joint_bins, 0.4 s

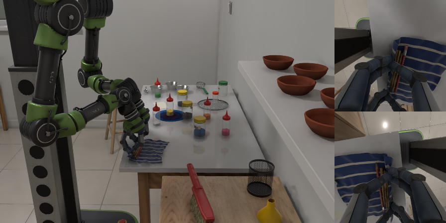R joints -50 -25 125 -25 -82 -129, 255 -58 34, -16 -2 -99, -99 4 16, 0, tips 0 -5 142, 12 5 144, -12 6 144. L joints -48 -25 125 -21 -78 -134, 263 51 35, -16 -1 -99, 99 -4 -16, 0, tips 0 5 142, 12 -5 144, -12 -5 144. Torso joints 618. Base. Camera 507 -1347 728, -7 93 -37, 100 7 -1

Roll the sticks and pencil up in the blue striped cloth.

130 130 127 131 126 125 0 128 128 128 128 128 128 128 128 128 130 129 127 130 129 126 0 128 128 128 128 128 128 128 128 128 128 128 128 128
